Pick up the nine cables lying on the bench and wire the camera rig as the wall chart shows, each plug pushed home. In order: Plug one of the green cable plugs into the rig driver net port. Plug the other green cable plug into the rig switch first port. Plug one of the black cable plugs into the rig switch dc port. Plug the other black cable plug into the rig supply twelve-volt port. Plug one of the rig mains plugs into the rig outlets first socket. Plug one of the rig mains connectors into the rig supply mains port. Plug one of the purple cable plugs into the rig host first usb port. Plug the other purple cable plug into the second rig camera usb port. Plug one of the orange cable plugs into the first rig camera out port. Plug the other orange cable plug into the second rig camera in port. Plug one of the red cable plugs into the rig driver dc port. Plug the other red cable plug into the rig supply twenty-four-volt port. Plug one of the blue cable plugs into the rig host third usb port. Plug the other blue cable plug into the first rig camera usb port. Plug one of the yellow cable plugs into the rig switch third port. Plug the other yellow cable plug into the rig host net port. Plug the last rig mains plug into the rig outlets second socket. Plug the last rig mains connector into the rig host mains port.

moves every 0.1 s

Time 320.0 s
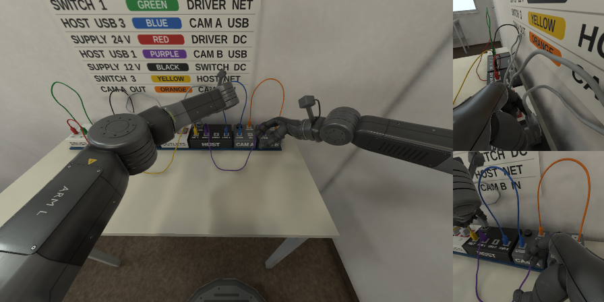C544 R529585351429571500499500600046t515516624i524578625m507578625r490541565l478539559e619544271 L468589394492583555599511498008t518466624i515431625m507455563r490457556l478458551e449551304 E500535

hold
hold
hold
hold
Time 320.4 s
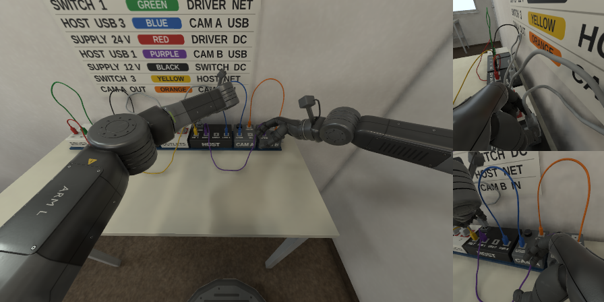C544 R529585351429571500499500600046t515516624i524578625m507578625r490541565l478539559e619544271 L468589394492583555599511498008t516466624i515431625m507455563r490457556l478458551e449551304 E500535

hold
Lt500485495i503517495
hold
hold
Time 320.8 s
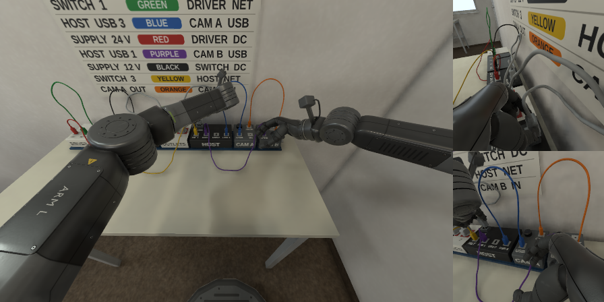C544 R529585351429571500499500600046t515516624i524578625m507578625r490541565l478539559e619544271 L468589394492583555599511498008t515466624i515431625m507455563r490457556l478458551e449551304 E500535

hold
hold
hold
hold
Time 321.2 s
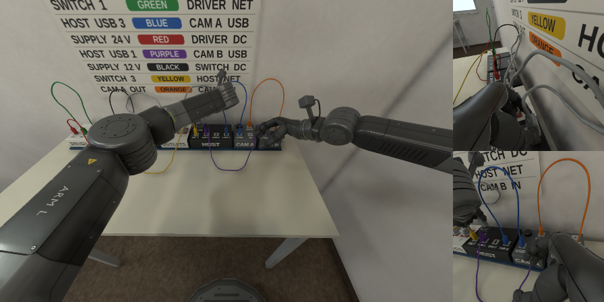C544 R529585351429571500499500600046t515516624i524578625m507578625r490541565l478539559e619544271 L468589394492583555599511498008t515466624i516431625m507455563r490457556l478458551e449551304 E500535

hold
L499498498499499499500
L499498497497498498500
L498497497496497497500
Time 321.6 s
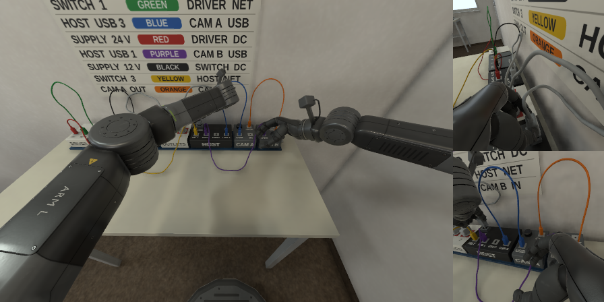C544 R529585351429571500499500600046t515516624i524578625m507578625r490541565l478539559e619544271 L468589394493584553600509499008t515466624i516431625m507455563r490457556l478458551e450550304 E500535

L498498497495496497500
L498498498496497497500
L498499498497498498500
hold
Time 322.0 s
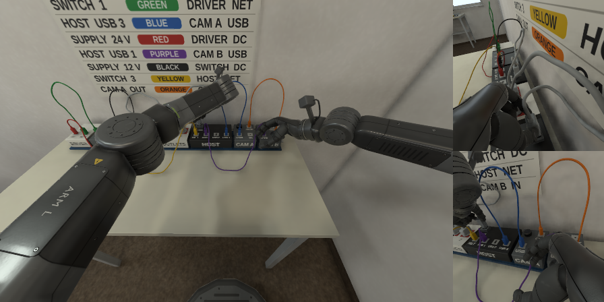C544 R529585351429571500499500600046t515516624i524578625m507578625r490541565l478539559e619544271 L468589393494587549600506502008t515466624i516431625m507455563r490457556l478458551e453550304 E500535

hold
L499499498
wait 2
L499500498500498500500t503484494i502516495
L499500498500497500500
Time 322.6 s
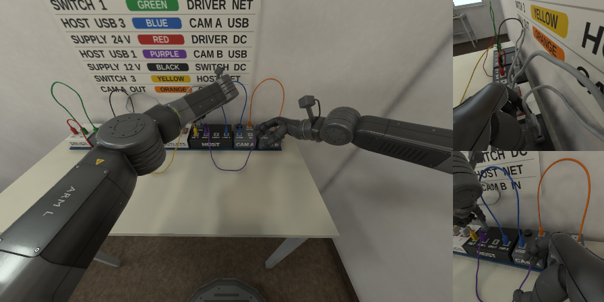C544 R529585351429571500499500600046t515516624i524578625m507578625r490541565l478539559e619544271 L468590393493587548600506504008t515466624i516432625m507455563r490457556l478458551e454550304 E500535

L500501498500497500500
L499501498500498500500
L499502498
L498502498
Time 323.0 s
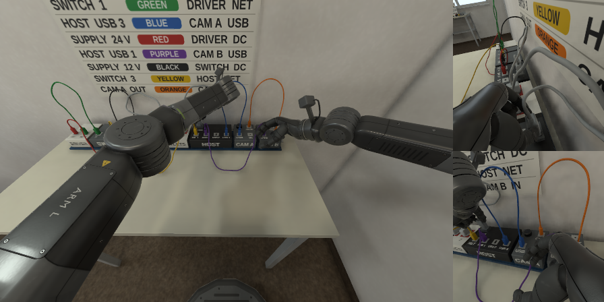C544 R529585351429571500499500600046t515516624i524578625m507578625r490541565l478539559e619544271 L468591393492587548600506506008t515466624i516432625m507455563r490457556l478458551e457551303 E500535

L499502499
L499502499
hold
hold
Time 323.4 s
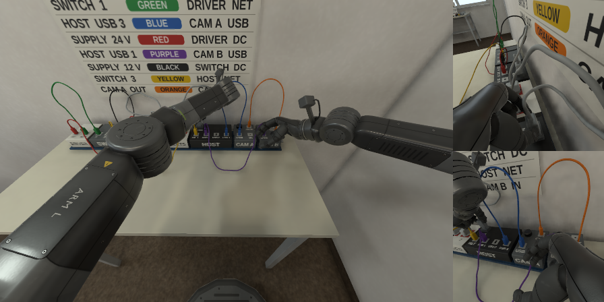C544 R529585351429571500499500600046t515516624i524578625m507578625r490541565l478539559e619544271 L468591393492587548600506506008t515466624i516431625m507455563r490457556l478458551e457551304 E500535

hold
L499501499t503476491i503524492
L499502499t504472488i504528489
L500504500t504471488i504529489
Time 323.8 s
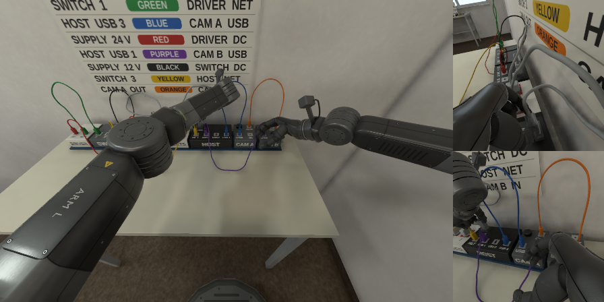C544 R529585351429571500499500600046t515516624i524578625m507578625r490541565l478539559e619544271 L468591394492587548600506506007t516465624i517432625m507455563r490457556l478458551e458552304 E500535

L500506500
L499508501
L499510501
L499512501
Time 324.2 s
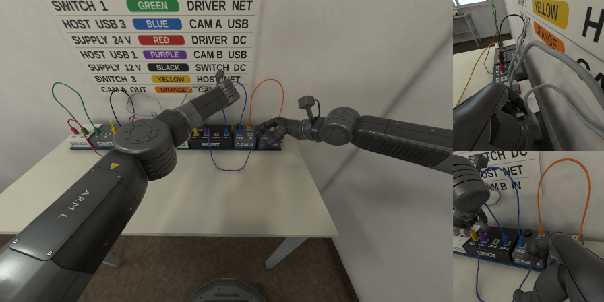C544 R529585351429571500499500600046t515516624i524578625m507578625r490541565l478539559e619544272 L468593395491587549600506506007t516465624i515432625m507455563r490457556l478458551e460553304 E500535

L500514500
L500516500
L500517500t502471486
L499514500
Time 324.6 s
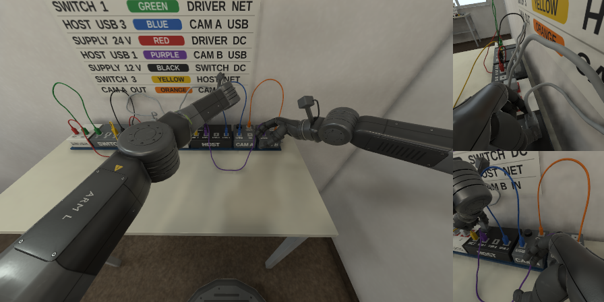C544 R529585352429571500499500600046t515516624i524578625m507578625r490541565l478539559e619544272 L468594395491587549600507506006t517464623i516431625m507455563r490457556l478458551e461554304 E500535

hold
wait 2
R498497501 L499510500t502472487
R498494501 L499508500t501482493i503521494m500500503r500501502l501500501
R499491501 L499504500t499502499i500505499m499501506r500501504l501502505
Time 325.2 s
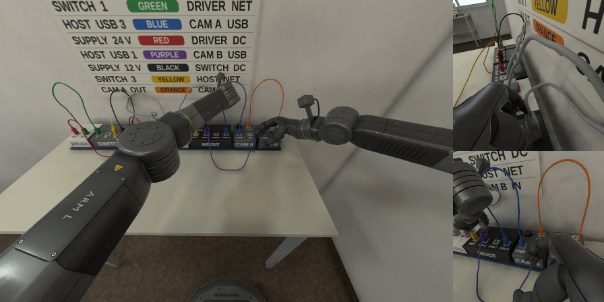C544 R529584352429571500499500600046t515516624i524578625m507578625r490541565l478539559e619544272 L468594395491587549600507506006t517464623i516431625m507455563r490457556l478458551e461554304 E500535

R499489500 L499500500t498516501i499494501m499501510r500503507
R500489499 L499498499t498519501i499492501m500501508r500502508l501502507
R500489495 L500495497t498518501i499491501m500500502r500501507l500501504
R505495484 L499487493t500507500i500496500m500500502r500500505
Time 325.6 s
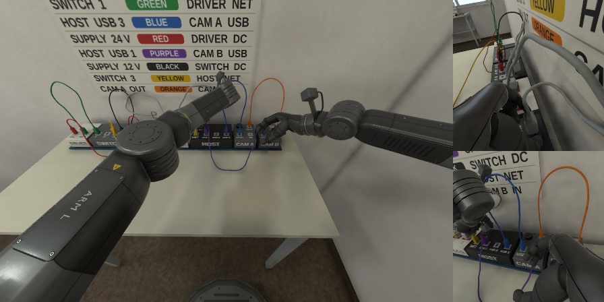C545 R529581351429571500499500600046t515516624i524578625m507578625r490541565l478539559e619542270 L468594394491587548600506506027t515482624i515424626m506457572r490460565l479461559e460553302 E500535

R510504472 L499481491i500500499m500500502r500500502l500500501
R517515462 L500474490t501498500
R520522457e522514464 L501469490i500501500r500500499
R521526455e521514459 L501460489e493477499
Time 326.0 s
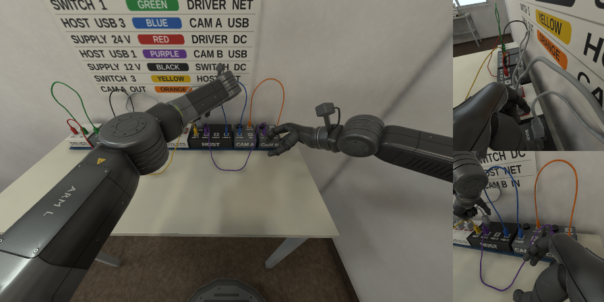C544 R535585338429571500500499600046t515516624i524578625m507578625r490541565l478539559e627546259 L469585391492587548600506506028t515483624i515424625m506457574r490460567l479461559e455548304 E500535

R520526455e519515458 L500455487
R519524454e517514455 L499456482500504500500
R519523454 L498468475500508500500
R515518463 L496482470500513500500
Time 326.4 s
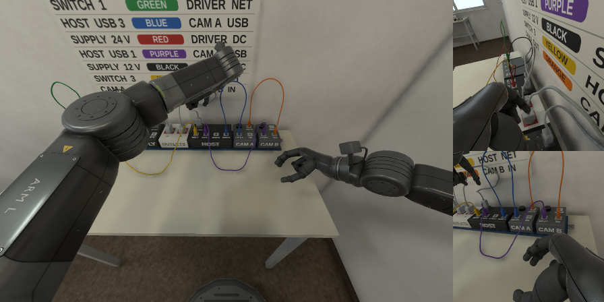C544 R543595321429571500500499600046t515516624i524578625m507578625r490541565l478539559e633552242 L469569385494587549600507501028t515483624i515424625m506457574r490460566l479461559e446539303 E500535

R511514474 L496492465500516499500
R506508486 L496498462499519499500e444497493
R502503494 L497497460499521500500e447490488
L497497459500522500500e452489486
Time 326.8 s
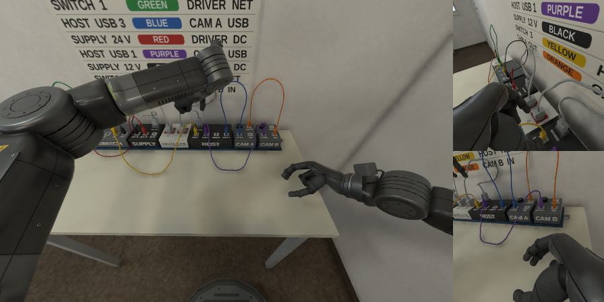C544 R547599314429571500499500600046t515516624i524578625m506578625r490541565l478539559e635554233 L469567372506587549597506478028t515483624i515424625m506457574r490460566l479461559e425536301 E500535

L497497459500521500500e457492485
L496498460499521500500e459496484
L497499461499522500500
L498499460499522499500
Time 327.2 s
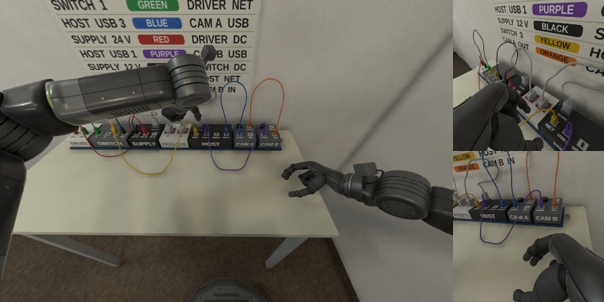C544 R547599314429571500499500600046t515516624i524578625m507578625r490541565l478539559e635554234 L469566356519587546587507451027t515483624i515424625m506457574r490460566l479461559e408534295 E500535

L499499458499521499500
L498499458499521500500
L497501460500521500500e466504478
L493509465500521498500
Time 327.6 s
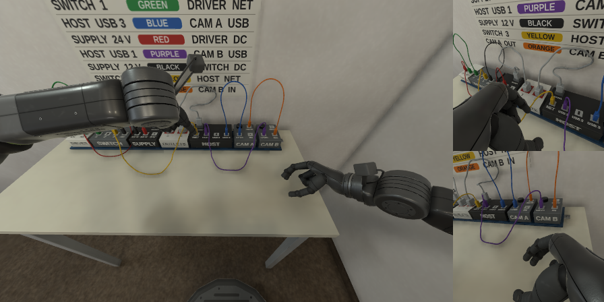C544 R547599314429571500499500600046t515516624i524578625m507578625r490541565l478539559e635554234 L469566341531587538570506429027t515483624i515424625m506457574r490460566l479461559e395536288 E500535

L488518471500521495500
L483526476500520493500e454533462
L480529479501520492500
L480531480501520492500
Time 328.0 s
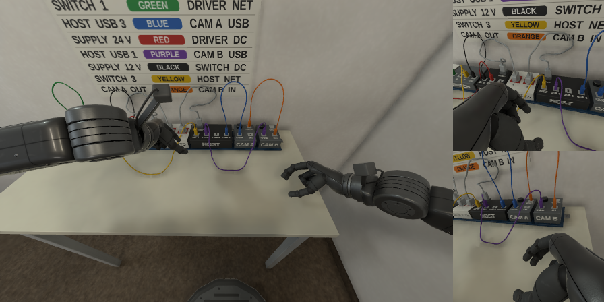C544 R547599315429571500499500600046t515516624i524578625m507578625r490541565l478539559e636554234 L465575330547584528548503413027t515483624i515424625m506457574r490460566l479461559e379546274 E500535

L481532482502520492500
L481534481501520492500
L480535481501519492500
L480536480501519492500
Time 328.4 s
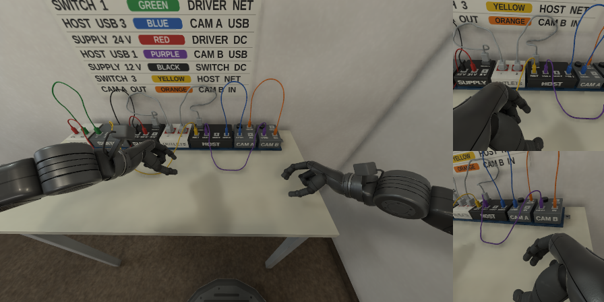C544 R547599315429571500499500600046t515516624i524578625m506578625r490541565l478539559e636554234 L458588323561578515524500403027t515483624i515424625m506457574r490460566l479461559e366555252 E500535

L480534480501519492500
L482528483501516493500
L486521488501513494500
L493512493501507496500
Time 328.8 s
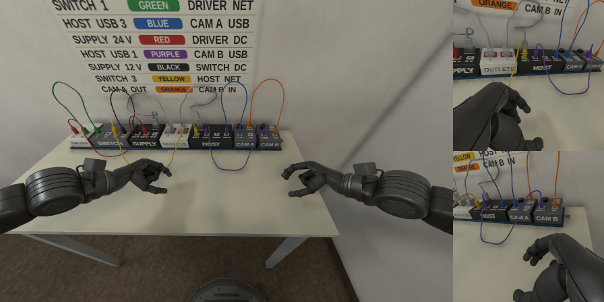C544 R547599315429571500499500600046t515516624i524578625m507578625r490541565l478539559e636554234 L452599316570572502502501400027t515483624i515424625m506457574r490460566l479461559e362557236 E500535

hold
hold
L500499500
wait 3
R501500500 L500500501
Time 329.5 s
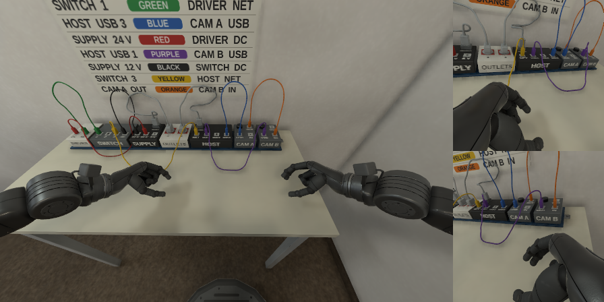C544 R547599315429571500499500600046t515516624i524578625m507578625r490541565l478539559e636554234 L451600315571571501500501400027t515483624i515424625m506457574r490460566l479461559e362557234 E500535

hold
L501500501
hold
hold
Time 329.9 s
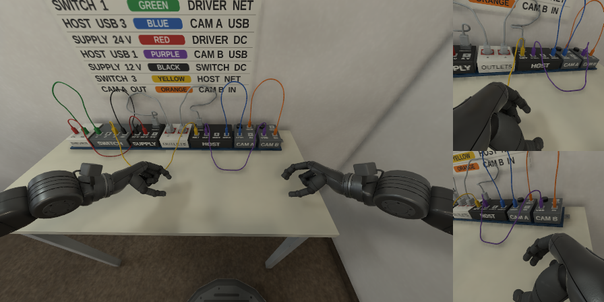C544 R548599315429571500499500600046t515516624i524578625m507578625r490541565l478539559e636554234 L452600315571571501500501400027t515483624i515424625m506457574r490460566l479461559e362557235 E500535

hold
hold
hold
hold
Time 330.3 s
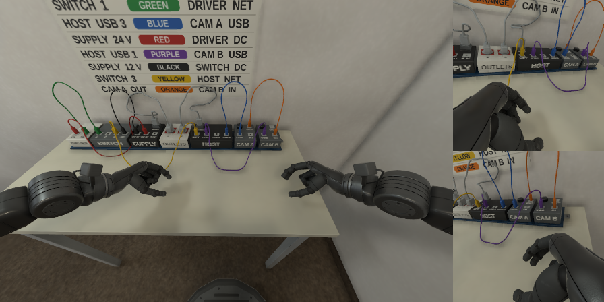C544 R548599315429571500499500600046t515516624i524578625m507578625r490541565l478539559e636554234 L452600315571571501500501400027t515483624i515424625m506457574r490460566l479461559e362557235 E500535

hold
hold
hold
hold
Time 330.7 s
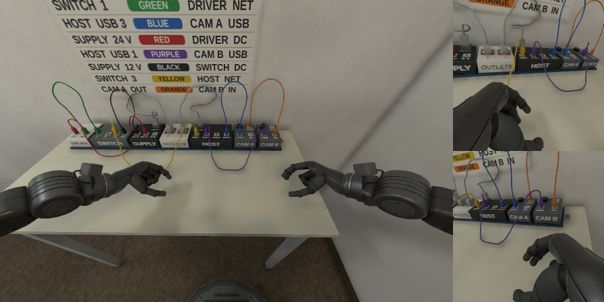C544 R548599315429571500499500600046t515516624i524578625m507578625r490541565l478539559e636554234 L452600315571571501500501400027t515483624i515424625m506457574r490460566l479461559e362557235 E500535

done
